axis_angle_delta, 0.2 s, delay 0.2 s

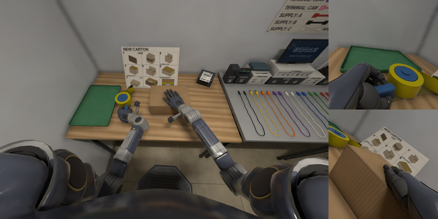R 549 -15 819, 38 21 -90, 79 42 44, 29, tips 54 104 74, 26 143 97, 4 153 102, -18 147 95, -40 123 85. L 517 297 802, 77 20 -61, 12 -98 -17, 25, tips 15 -25 124, 21 -65 126, 4 -65 125, -12 -66 122, -28 -68 109. Base. Head 3 56. Camera 102 4 1435, 56 3 -83, 6 -100 0

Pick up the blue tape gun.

right position: -0.2 -0.2 -0.9; rotation: -0.62 0.78 -0.01 1.8; gripper: 1.4; thumb: -0.6 0.1 0.2; index: 0.0 -0.3 0.3; middle: 0.0 -0.5 0.5; ring: 0.0 0.0 0.0; little: 0.0 0.0 0.0
left position: 0.1 0.0 -0.1; rotation: -0.05 -0.99 -0.11 0.4; gripper: 1.8; thumb: -0.1 -0.1 0.0; index: 0.0 0.4 0.0; middle: 0.0 0.8 0.0; ring: 0.0 1.0 0.0; little: 0.0 0.8 0.0
base: 0.0 0.0 0.0
